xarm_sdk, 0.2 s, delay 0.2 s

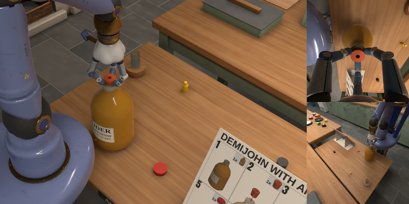R 351 33 264, 0 4 -100, 91 -41 -1, 33, tips 0 -26 145, 22 13 146, -19 11 145. Base. Camera -231 -662 1080, 52 47 -71, 68 -73 2
arm.set_servo_cartesian([351.2, 33.1, 264.4, -179.3, -2.1, 65.6])
arm.set_gripper_position(196)
arm.move_thumb(0.0, -25.6, 145.3)
arm.move_index(21.7, 13.3, 145.9)
arm.move_middle(-19.2, 10.7, 144.6)
base.move(0.0, 0.0, 0.0)

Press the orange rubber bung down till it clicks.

arm.set_servo_cartesian([351.2, 33.1, 264.8, -179.4, -2.1, 65.6])
arm.set_gripper_position(274)
arm.move_thumb(0.0, -30.7, 146.3)
arm.move_index(26.8, 15.8, 146.3)
arm.move_middle(-26.4, 15.5, 146.8)
base.move(0.2, 0.1, 0.0)
